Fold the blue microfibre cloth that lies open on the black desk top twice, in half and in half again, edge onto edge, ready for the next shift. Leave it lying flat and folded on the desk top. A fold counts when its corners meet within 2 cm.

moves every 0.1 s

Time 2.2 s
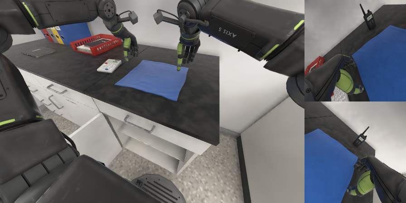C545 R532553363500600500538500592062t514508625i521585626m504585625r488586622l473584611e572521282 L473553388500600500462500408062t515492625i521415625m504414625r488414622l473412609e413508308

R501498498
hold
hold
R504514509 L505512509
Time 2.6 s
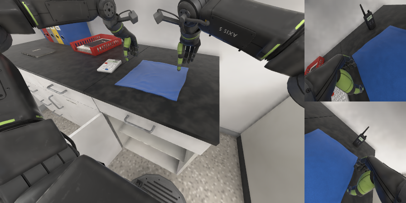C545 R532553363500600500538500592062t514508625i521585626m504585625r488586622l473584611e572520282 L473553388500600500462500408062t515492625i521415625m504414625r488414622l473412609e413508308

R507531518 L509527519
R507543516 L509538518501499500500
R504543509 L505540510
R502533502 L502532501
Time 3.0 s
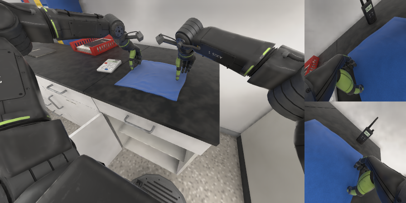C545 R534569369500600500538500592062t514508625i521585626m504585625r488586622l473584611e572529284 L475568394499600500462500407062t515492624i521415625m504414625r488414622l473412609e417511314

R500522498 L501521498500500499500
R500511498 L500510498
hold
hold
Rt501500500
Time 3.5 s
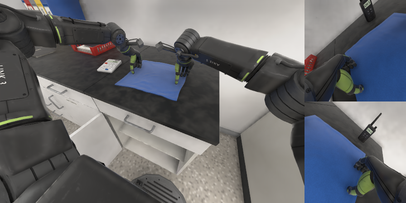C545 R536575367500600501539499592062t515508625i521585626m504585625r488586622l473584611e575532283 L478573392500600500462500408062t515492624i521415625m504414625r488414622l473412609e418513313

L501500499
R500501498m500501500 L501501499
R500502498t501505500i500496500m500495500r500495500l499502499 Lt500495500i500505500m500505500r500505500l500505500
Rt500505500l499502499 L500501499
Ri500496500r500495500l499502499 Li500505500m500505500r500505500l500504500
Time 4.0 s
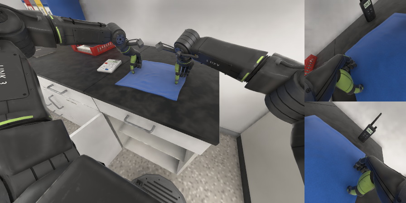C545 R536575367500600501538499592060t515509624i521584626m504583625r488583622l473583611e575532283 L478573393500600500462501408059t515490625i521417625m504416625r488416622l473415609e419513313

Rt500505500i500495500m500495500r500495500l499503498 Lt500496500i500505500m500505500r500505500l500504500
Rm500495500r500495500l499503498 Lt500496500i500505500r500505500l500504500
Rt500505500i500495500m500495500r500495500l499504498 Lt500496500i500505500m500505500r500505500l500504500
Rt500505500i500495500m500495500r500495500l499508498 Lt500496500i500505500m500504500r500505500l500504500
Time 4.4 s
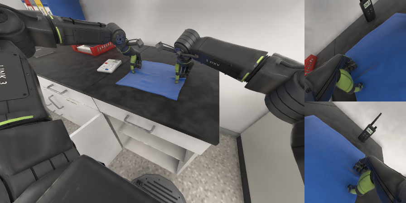C545 R536575367500600501539499592050t515513624i521579626m504577625r488576622l473582611e575532283 L478573393500600500462501408048t515486625i521422625m504422625r488423622l473421609e419513314

Ri500494500m500495500r500495500 Lt500496500i500505500m500504500r500505500l500504500
Rt500505500i500494500m500496500r500495500 Lt500495500i500505500m500504500r500505500l500504500
Rt500505500i500494500m500496501r500495500 Lt500495500i500505500m500504501r500505500l500504500
Rt500505500i500494500m500496501r500495500 Lt500495500i500505500m500504501r500505500l500504500
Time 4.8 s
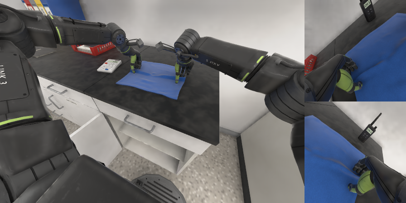C545 R536575367500600501539499592040t515517625i521572626m504572625r488570622l472590609e575532283 L478573393500600500462501408039t515482625i521428625m504427625r488430622l473426609e419513314

Rt500505500i500494500m500495500r500495500 Lt500495500i500505500m500504500r500505500l500505500
Rt500505500i500493500m500495500r500495500 Lt500495500i500505500m500505500r500505500l500505500
Rt500505500i500493500m500495500r500495500 Lt500494500i500505500m500505500r500505500l500505500
Rt500505500i500493500m500495500r500495500 Lt500494500i500505500m500505500r500505500l500505500
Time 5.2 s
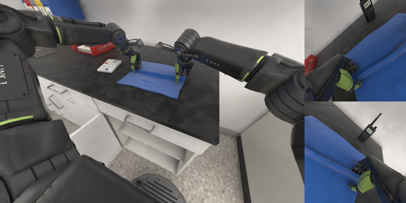C545 R536575367500600501539499592030t515521625i521566626m504567625r488564622l472590609e575532283 L478573393500600500462501408030t515477625i521432625m504432625r488435622l472432609e419513314

Rt500505500i500493499m500495500r500494500 Lt500494500i500505500m500505500r500505500l500505500
Rt500505499i500493499m500495500r500494500 Lt500494500i500505500m500505500r500505500l500505500
Rt500506499i500493499m500496500r500494500 Lt500494500i500506500m500505500r500505500l500505500
Rt500505500i500495500m500496500r500494500 Lt500494500i500506500m500505500r500505500l500506500
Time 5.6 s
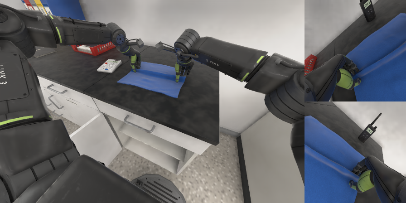C545 R536575367500600501539499592016t515526624i521557625m504559625r488557622l472590609e575532283 L478573393500600500462500408016t515470625i521439626m504439625r488442622l472439609e419513314

Ri500495500m500496500r500494500 Lt500493499i500506500m500505500r500505500l500506500
Rt500504500i500495500m500496500r500494500 Lt500493499i500506500m500505500r500505500l500506500
Rt500505500i500495500m500496501r500494499 Lt500492499i500506500m500505500r500506500l500506500
R501502499t500505500i500495499m500496501 Li500507499m500505500r500506500l500506500
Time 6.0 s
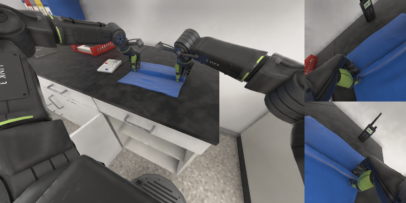C545 R536575367500600501539499592007t515530625i521552626m504554625r488549622l472590609e575532283 L478573393500600500462501408007t515467625i521445626m504444626r488449622l472446610e419513314

Rt500505500i500495499m500496501 Lt500497499i500507498m500506499l501505500
Rt500507500m500495500r500499500 Li500503499m500506499
Rt500503499i500498499 Lm500506499
Rt501513497i499494498m500497499 Lm500506500
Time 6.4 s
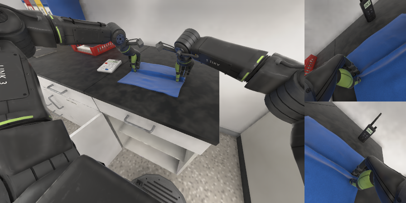C545 R536574367500600501539499592004t515531626i521549625m504550626r488547621l472590609e575532283 L478573393501600500462501408006t515469625i521448626m504448626r488453622l473451610e419513314

Rt502522493i498490496m500495497 Lt500487497i499505498m500502498
Rt502528490i498487494m500493496l501499500 Lt501478494i499510497m500504497
Lt502472490i499513495m501506496
Rm501494497 Li499514494
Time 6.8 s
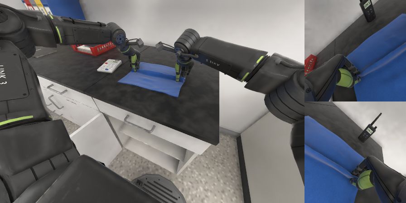C545 R536575367500600501538500592001t515533625i523549625m503549625r488547621l473589609e575532283 L478573393500600500462501408003t516467625i522450625m504448626r488453622l473451610e419513314

Ri497487494l500499500 Lt502473490
Li498512495m500508497
Rl500498500
Rt502525491 Lt501473490i497514494m500508496
hold
Rl500499500
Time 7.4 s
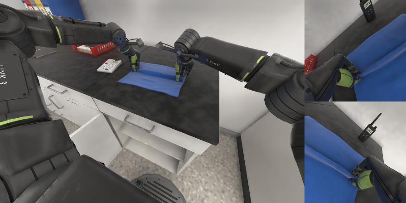C545 R536575367500600501539500592001t515533625i524548625m504549625r488547621l473586609e575532283 L478573393500600500462501408002t515466625i521449626m504449626r488453622l473451610e419513314

R500501499 L500502499
R500495499l500499500 L500496499501500500500
R500487499502500499500l500499500 L500488499502500500500
R500474498504500498500 L499475498504500499500
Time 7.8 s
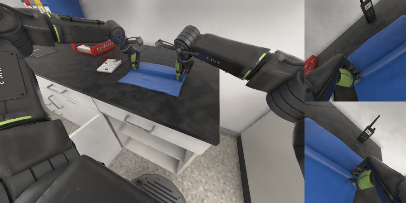C545 R534572370501600502538498592001t515534625i524549625m504550626r488547621l473585609e573531285 L476570395501600502462502407002t515466625i521448626m504449626r488453622l473451610e416513314

R501464497505500498500l500499500 L500463497505500498500
R500459497505499498500 L500458497505500498500
R501458498505500498500l500499500 L501458498505500498500
R500458499506500498500 L501459499506500498500
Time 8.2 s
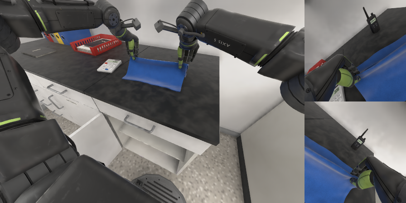C545 R534554370504599510538489592000t515534625i524549625m504550626r488547621l473584609e572523283 L476553395504599510462511408002t515465625i521448626m504448626r488453622l473451610e414509311

R500459499506500498500l500499500 L501459500506500498500
R500461499505500498500 L501460500505500498500
R501463499505500498500l500499500 L501463499505500498500
R501471500504500498500 L501471499504500498500
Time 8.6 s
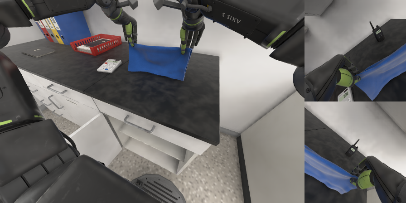C545 R534538370507598517537481591000t515534625i524549625m504550626r488547621l473583609e569516280 L476537395507598518463519409002t516465625i521448626m504448626r488453622l473451610e414506307

R501480500503500499500l500499500 L501479500503500499500
R500490499 L501489500
Rm500493496l500499500
hold
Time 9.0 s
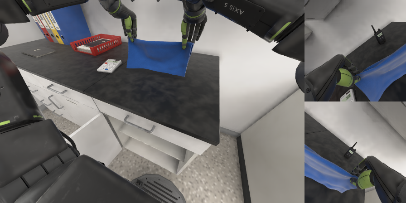C545 R534535371507598519537480591000t515534625i524549625m504550626r488547621l473581609e567514279 L476533396508598520463521410002t516465625i521448626m504448626r488453622l473451610e415504307

Rl500499500
hold
Rl500499500
hold
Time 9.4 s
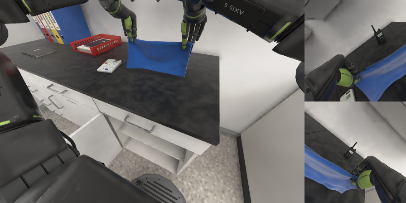C545 R534535371508598519537480591000t515534625i524549625m503550626r488547621l473581609e567514279 L476533396508598520463521410002t516465625i521448626m504448626r488453622l473451610e415505307

Rl500499500
hold
Rl500499500
hold
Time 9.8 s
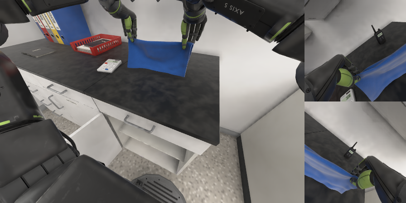C545 R534535371507598519537480591000t515534625i524549625m503550626r488547621l472580609e567514279 L476533396508598520463521410002t516465625i521448626m504448626r488453622l473451610e415505307

Rl500499500
Rl500499500
hold
Rl500499500
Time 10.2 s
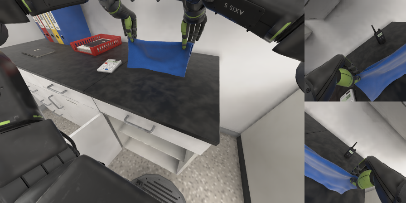C545 R534535371507598519537480591000t515534625i524549625m503550626r488547621l472579609e567514279 L476533396508598520463521410002t516465625i521448626m504448626r488453622l473451610e415505307

Rl500499500
hold
Rl500499500
Rl500499500
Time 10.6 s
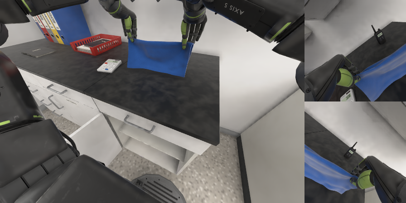C545 R534535371507598519537480591000t515534625i524549625m503550626r488547621l472578609e567514279 L476533396508598520463521410002t516465625i521448626m504448626r488453622l473451610e415505307

hold
Rl500499500
Rl500499500
hold
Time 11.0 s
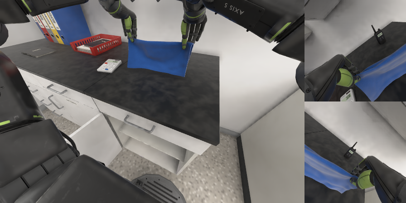C545 R534535371507598519537480591000t515534625i524549625m503550626r488547621l472576609e567514279 L476533396508598520463521410002t516465625i521448626m504448626r488453622l473451610e415505307

R500503495l500499500 L500502495
R496513486l500499500 L496513486
R492522477 L492522477
R489525472l500499500 L489524471
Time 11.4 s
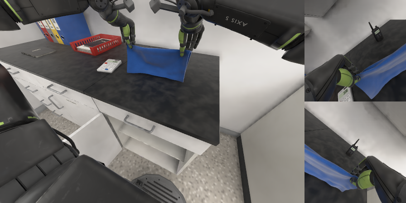C545 R532542364508598519537479591000t515534625i524549625m503550626r488547621l472576609e572514278 L474541389508598520463521410002t516465625i521448626m504448626r488453622l473451610e409506304

R488526469500500499500l500499500 L488525468
R487528466 L487528466
R486530464l500499500 L486530464
R486530464e509507501 L486530463
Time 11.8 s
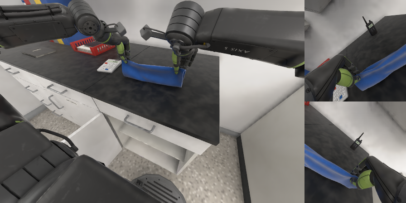C545 R528554347509598520537478590000t515534625i524549625m503550626r488547621l472574609e580515274 L470553372508598520463522410002t516465625i521448626m504448626r488453622l473451610e398514295

R486529464l501499500 L486529464
R486528466l501498500 L487527466
R488525470 L488524469
R491519477l500499500 L491519476
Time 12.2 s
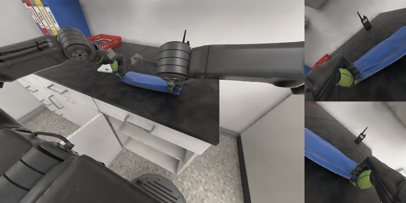C545 R520567336509598520538478590000t515534625i524549625m503550626r488547621l473573609e579519277 L462566361509598520462522410002t516465625i521448626m504448626r488453622l473451610e383536293

R493514482l500499500 L496514482
R495511485 L496511486e505568514
R496510488 L495510488e509559511
R498507492t502521492i496489495m501495497r500502500l500499500 L494508492t502478491i499513495m501506496r500498500l499498500e506534503
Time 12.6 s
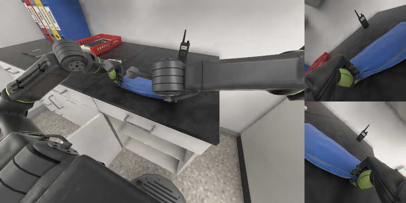C545 R520571328509598520537479590000t515534625i524549625m503550626r488547621l473572609e581518276 L462570353509598520463522410002t516465625i521448626m504448626r488453622l473451610e387562295

Rt501511496i497499499m501503499r499508501l500496500 L497502496t500489496i500501499m500499498r500493500l499493500
R501499498t500500499i498508500m500511500r499516502l500494500 Lt500501499i500494499m500491499r500487500l499487500
Rt500496500i499513501m500511500r500511500l500494500 Lt499505499i501490500m500491499r500490500l500485500
Rt500495500i499514500m500510500 Lt499506500i501489500m500492500r500492500l501491500
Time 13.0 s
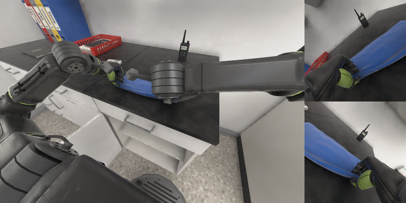C545 R517573330509598519538479590012t515533624i522560626m504560625r487560622l472566609e578520278 L459571355508598519462521410012t515467624i521440626m504439625r488441622l472437610e384566298

Ri499508499m500505500r501504499l500499500 Li500494499m500496500r500495500l501496500
Ri500501499m500501500r500503500 Lt500501500i500499499m500499500
Ri500498500
Li500501500
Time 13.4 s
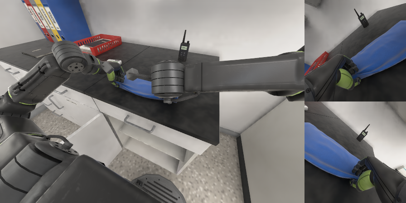C545 R517573330509598519538479590017t515531624i521563625m504563625r487563622l472565609e578520278 L459572355508598519462521410017t515469624i521437625m504437625r488437622l473435609e384566298

R500500499
hold
hold
R501499499
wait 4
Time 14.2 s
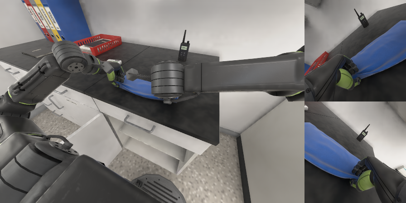C545 R517573329509598519538479590017t515531624i521563626m504563625r487563622l472565609e578520278 L459572355508598519462521410017t515469624i521437625m504437625r488437622l473435609e384566298

R500492497t500493500i500507500m500508500r500508500l500507500 L500492498t500508500i500492500m500492500r500492500l500492500
R499484495t500481500i500519500m500517500r500520500l500517500 L499484495t500510500i500490500m500490500r500490500l500491500
R498476494t500479500i500521500m500516500l500518500 L499475494t500509500r500491500l500491500
R500470494500499501500m500515500r500512500l501512500 L500471494500501500500
